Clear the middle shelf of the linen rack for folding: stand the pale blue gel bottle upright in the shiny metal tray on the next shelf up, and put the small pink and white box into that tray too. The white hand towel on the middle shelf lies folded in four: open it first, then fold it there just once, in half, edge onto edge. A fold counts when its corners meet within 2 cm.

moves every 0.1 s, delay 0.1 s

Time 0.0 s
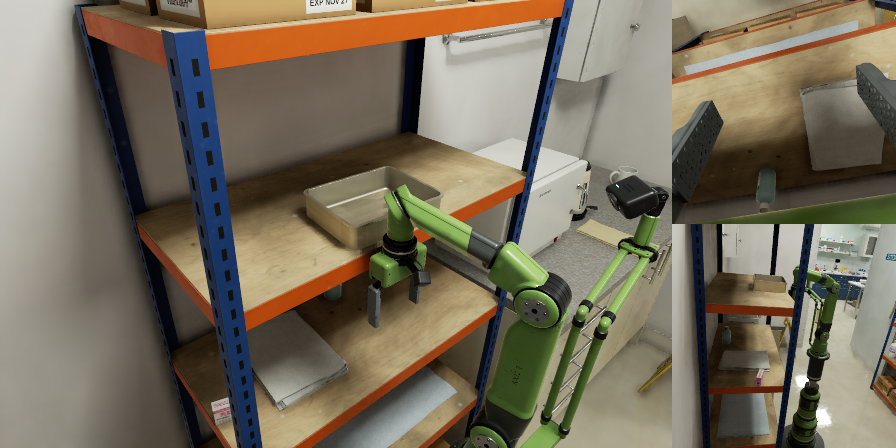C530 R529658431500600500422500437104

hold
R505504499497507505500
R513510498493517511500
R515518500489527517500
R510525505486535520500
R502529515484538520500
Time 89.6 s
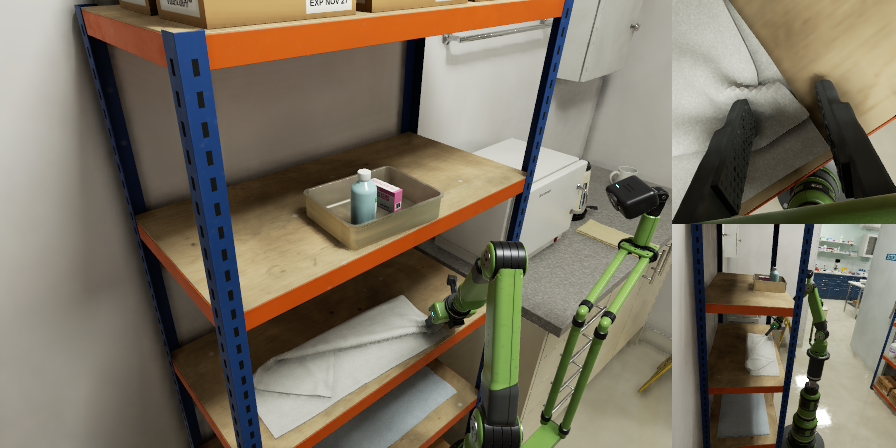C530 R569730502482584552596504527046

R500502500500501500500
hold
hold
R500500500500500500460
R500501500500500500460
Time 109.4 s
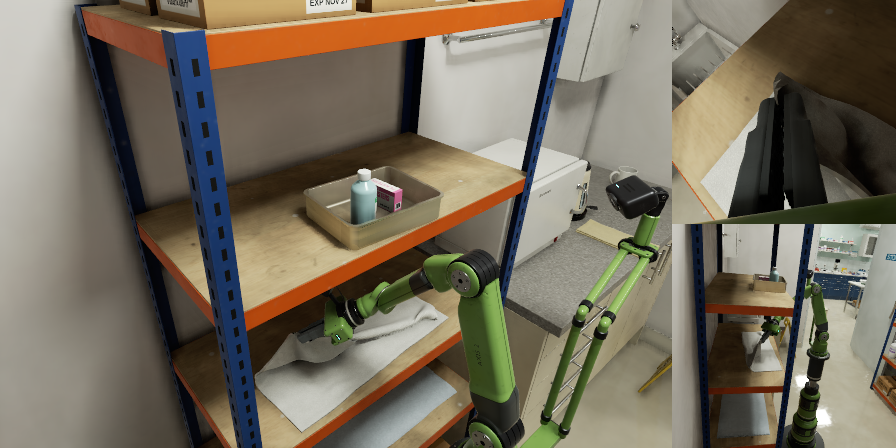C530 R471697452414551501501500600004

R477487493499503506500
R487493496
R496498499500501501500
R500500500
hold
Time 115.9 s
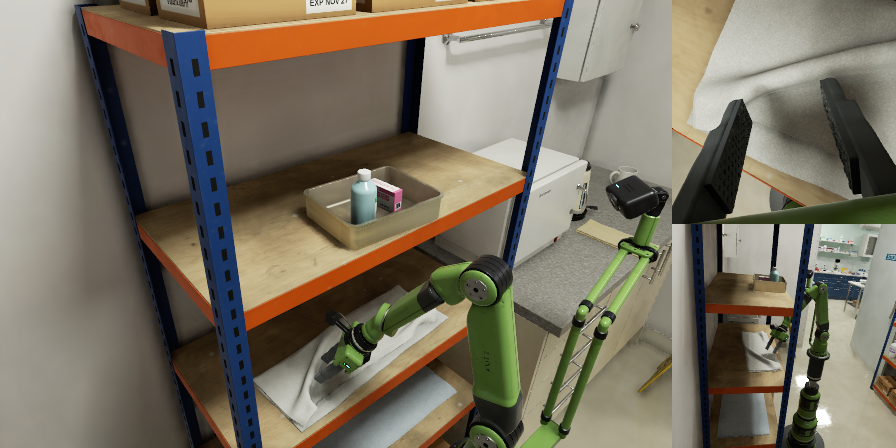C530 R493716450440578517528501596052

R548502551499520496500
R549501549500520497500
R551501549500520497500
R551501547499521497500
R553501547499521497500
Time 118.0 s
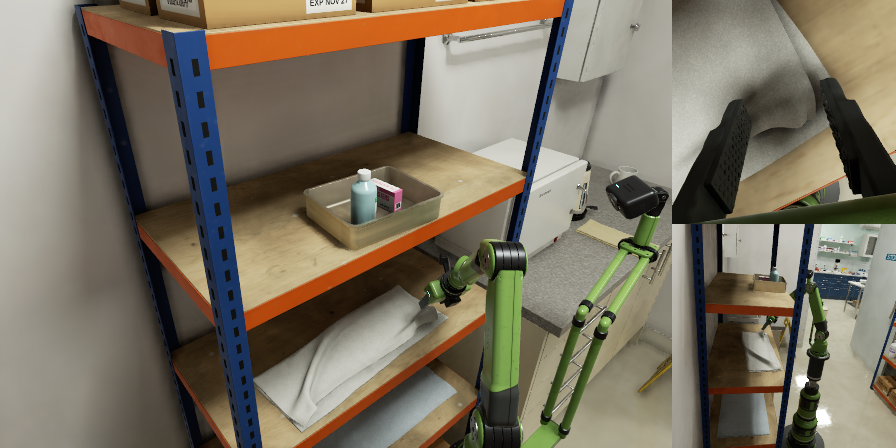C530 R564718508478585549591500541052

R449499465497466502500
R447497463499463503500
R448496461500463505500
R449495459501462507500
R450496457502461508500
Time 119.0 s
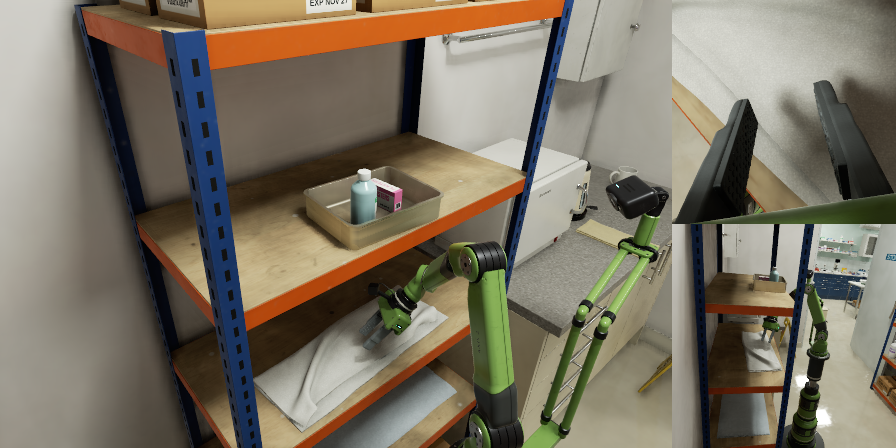C530 R511718465435575483477501597043

R486512479499484504500
R494506490499493502500
R498501498500498501500
R500500500
hold
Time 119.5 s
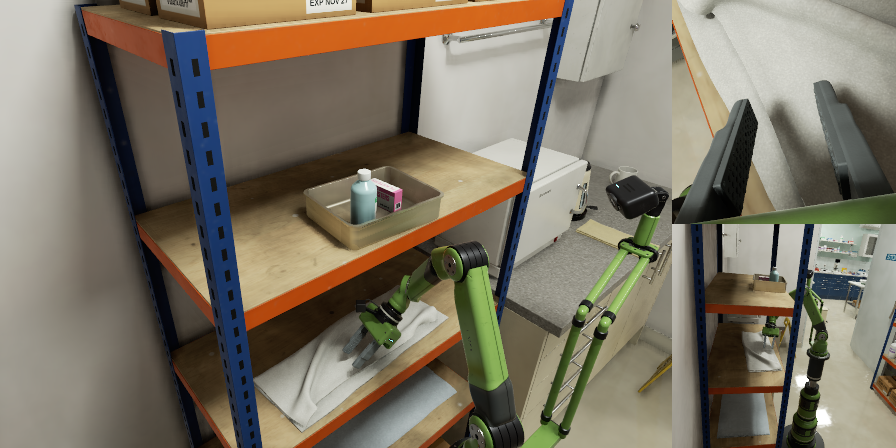C530 R505722457436571470457500591043

R500503500
R500508499501500499500
R501513499502499499500
R501515499503499499500
R501515499503500498500
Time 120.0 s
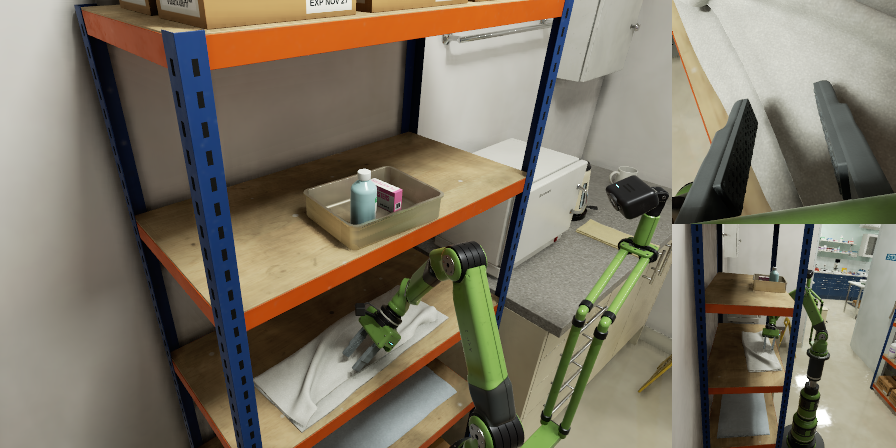C530 R506726457437572471457498590043

R501513498503500498500
R500509499
R500504500
hold
hold
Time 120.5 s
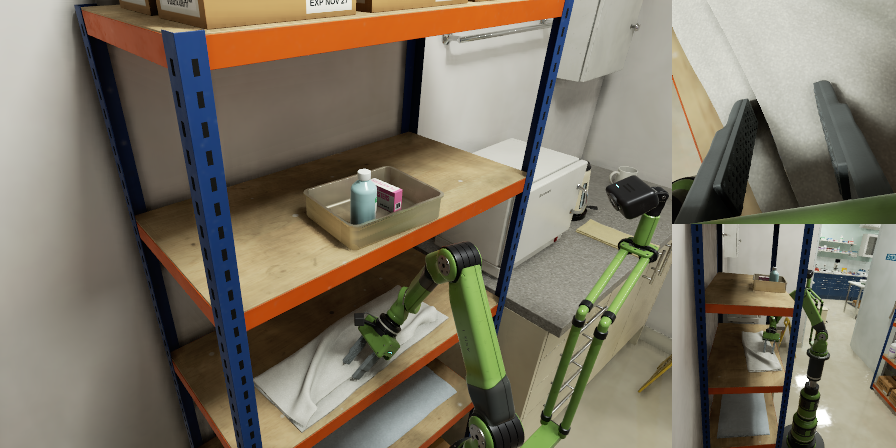C530 R506730456438574474457496590043

R500500500500500500490
R500500500500500500490
R500500500500500500490
R500500500500500500490
R500500500500500500490
R500500500500500500490
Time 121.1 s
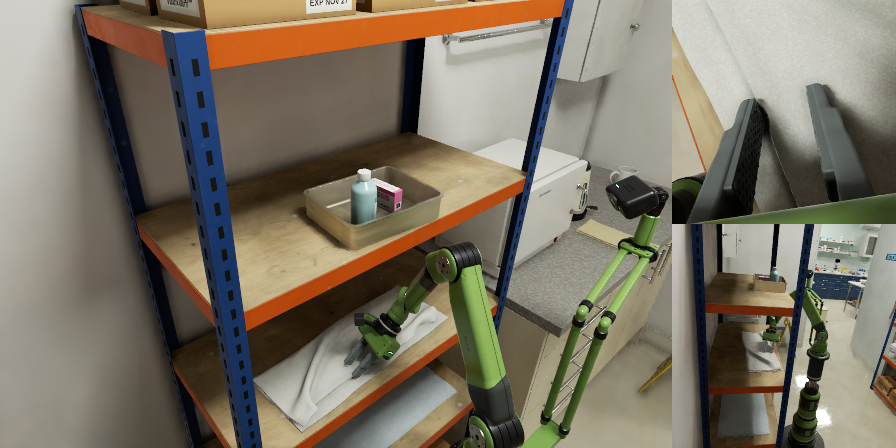C530 R506730456438574474457496590028

R500500500500500500490
R500500500500500500490
R500500500500500500493
R500500500500500500494
R500500500500500500494
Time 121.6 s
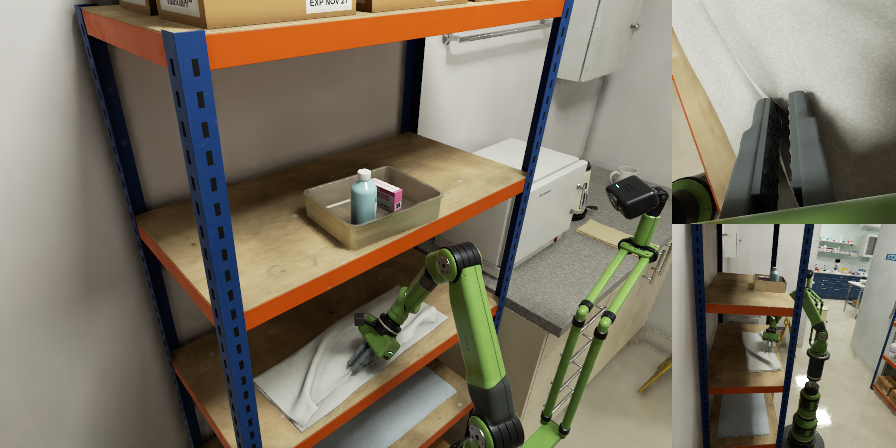C530 R506730456438574474457496590004

hold
hold
hold
hold
hold
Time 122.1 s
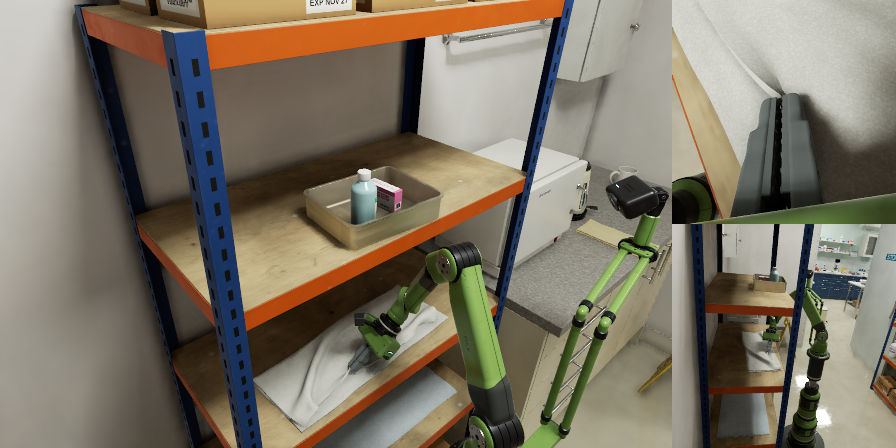C530 R506730456438574474457496590002

R499493501498502500500
R499486503497504501500
R499482503497504502500
R500480501497503502500
R503481499498502502500
R507486497
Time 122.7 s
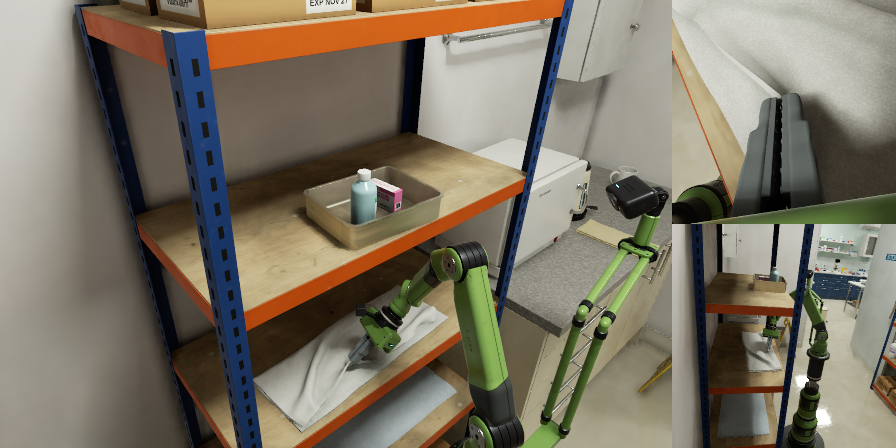C530 R506722457435571474462499592002

R510495494499498500500
R512504492500496499500
R511511491500495499500
R510515493500495499500
R507515495500496499500
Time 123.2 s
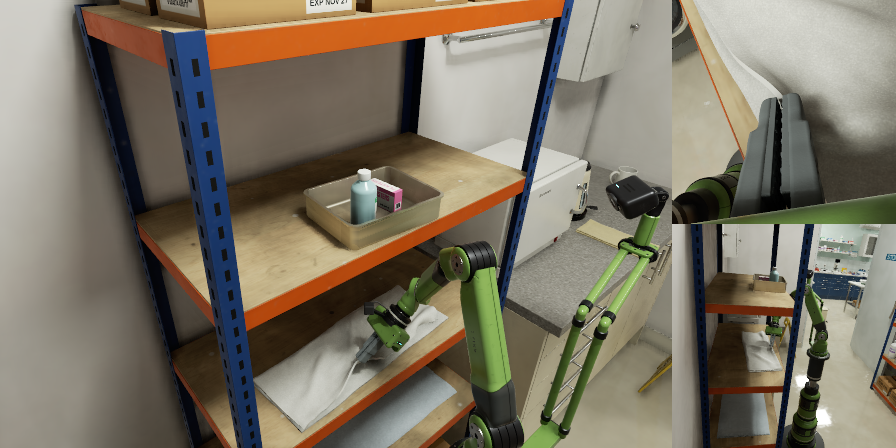C530 R511723454437571470457500590002

R504513496500497499500
R502507498
hold
hold
hold
hold
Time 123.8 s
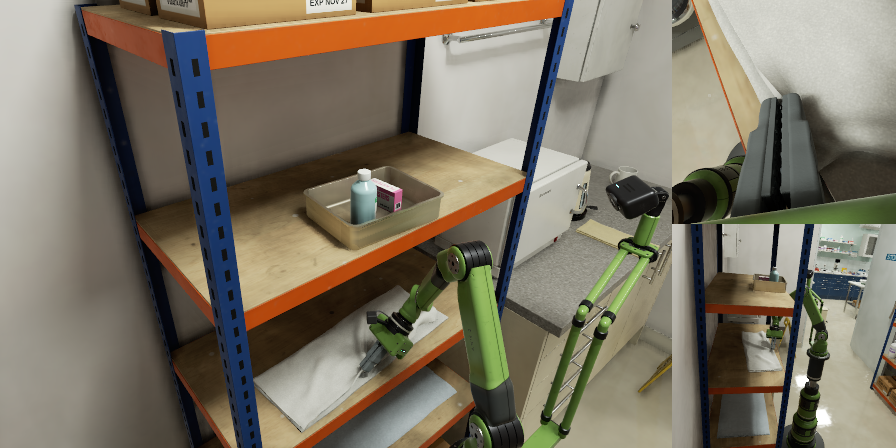C530 R513727452438572468454500589002

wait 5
R501502499
R502504499
R502504499
R502503499
R501502499
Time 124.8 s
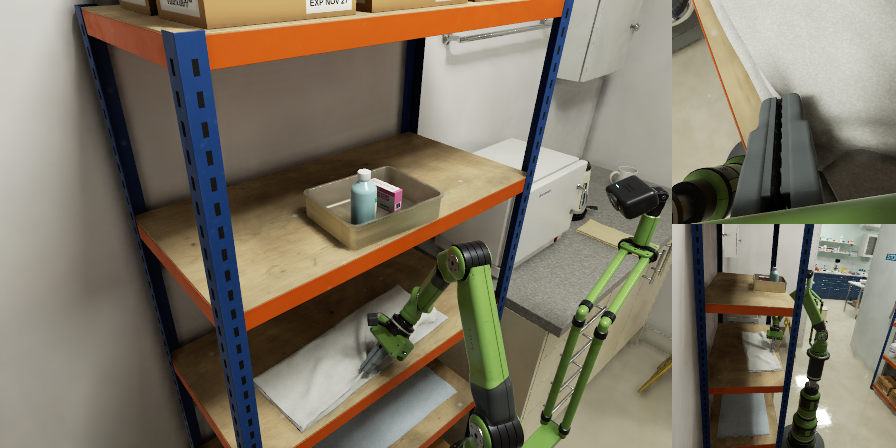C530 R514728452438572468454500589002

hold
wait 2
R500500500500500500540
R500500500500500500540
R500500500500500500540
R500500500500500500533
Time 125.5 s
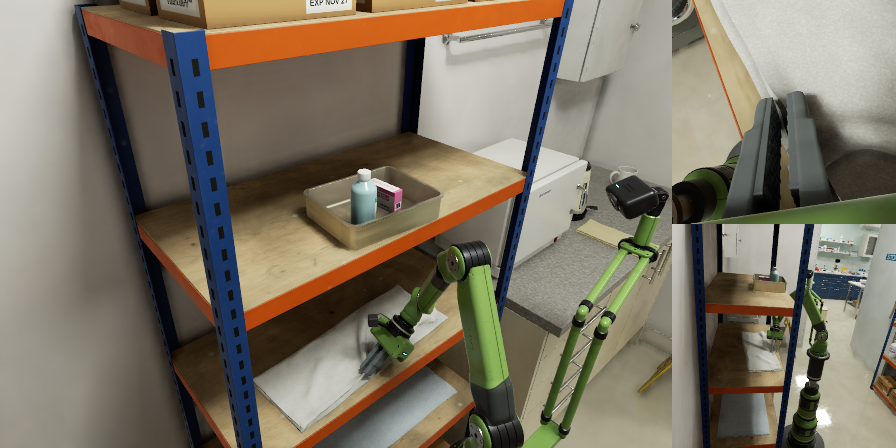C530 R514729452438572468454500589020

hold
hold
hold
hold
R501488505500502501500
R502475512500505502500
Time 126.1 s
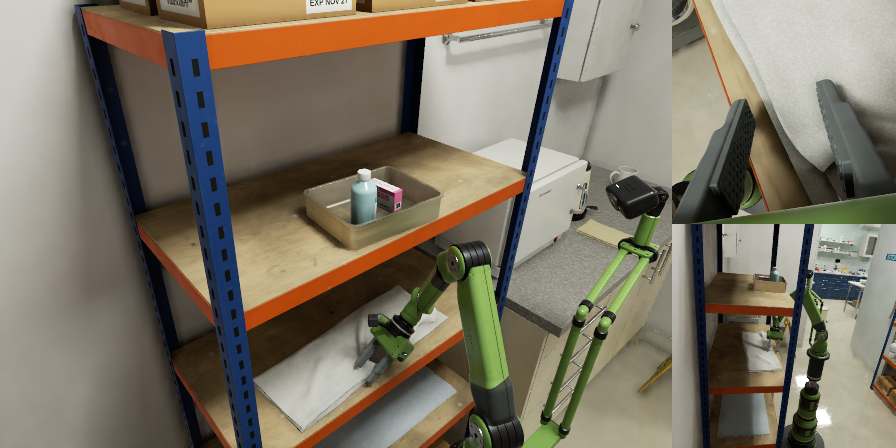C530 R514728452438572468455500589047

R502470525501512504500
R503471538501518506500
R504475551500522507500
R506482560500524508500
R507490565500525509500
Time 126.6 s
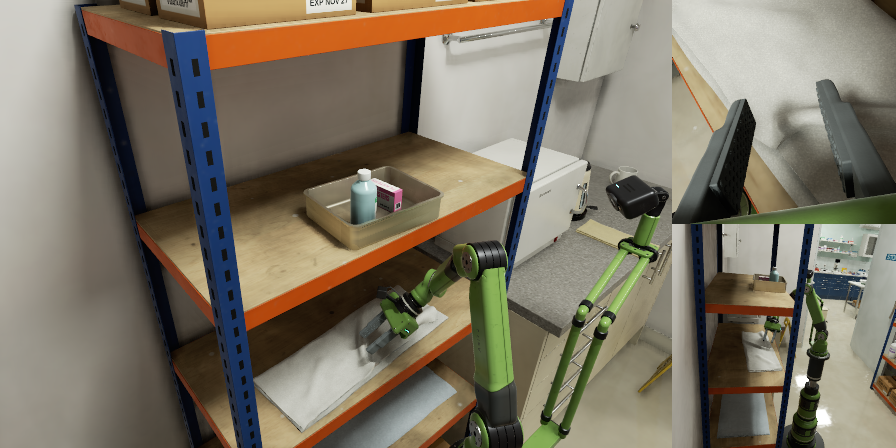C530 R515714468427567486478497598047

R507495567500525508500
R507499568500525508500
R508502568499525508500
R510504568499524507500
R512506567499523506500
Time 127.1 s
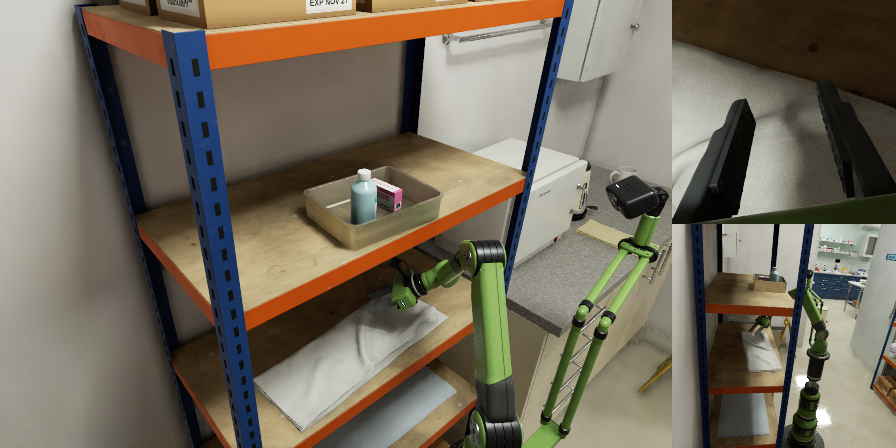C530 R519712504419554521524498597047

R516509565500523504500
R520511562500523501500
R526512558498524499500
R532511552496524497500
R539507537494525494500
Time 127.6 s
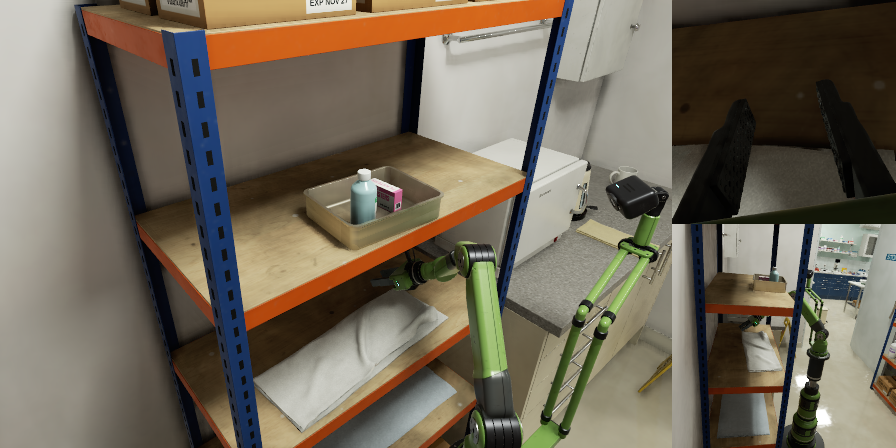C530 R531716541434552555565503576047

R544502519491525493500
R545496494490522492500
R543495473489518492500
R536497457489513493500
R532500447488510493500
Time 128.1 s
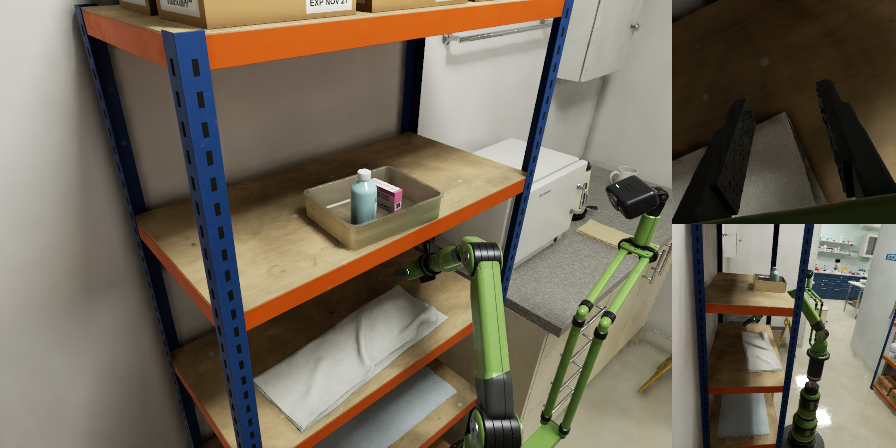C530 R554716540465568564589503545047

R529504443488508493500
R525507444489506493500
R519508452491504494500
R515507463493503495500
R509505478
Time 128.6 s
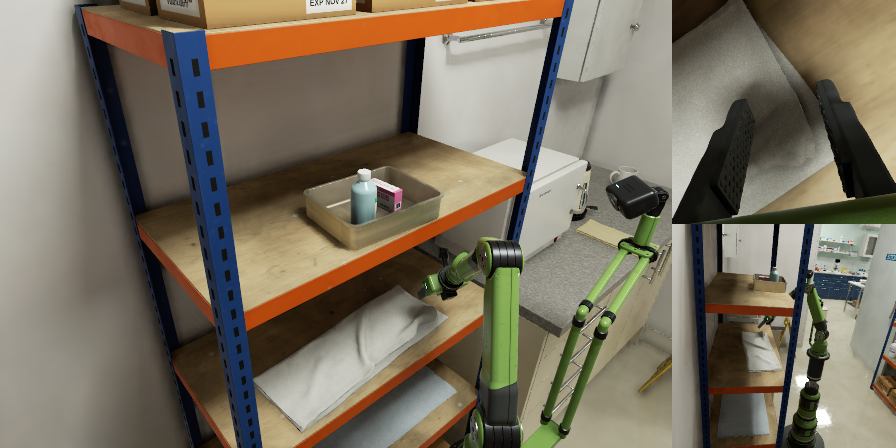C530 R567717514481582554594500533047

R503503492498500499500
R500502498
R499501499499500500500
hold
hold
